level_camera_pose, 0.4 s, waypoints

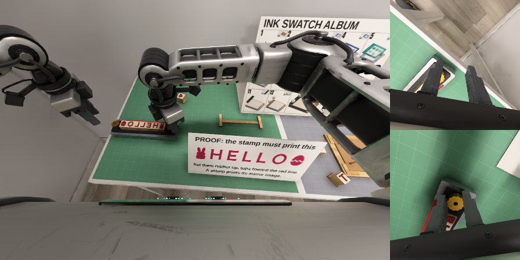R -78 371 241, 0 100 0, 55 0 -84, 24. L -327 339 256, 0 100 0, -44 0 90, 36. Base. Head 0 59. Camera 419, 0 86 52, 100 0 0
R481593310500600500555500416024 L418585314500600500456500590036 B500500500 E500500

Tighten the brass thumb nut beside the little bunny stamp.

R481593310500600500507500400020
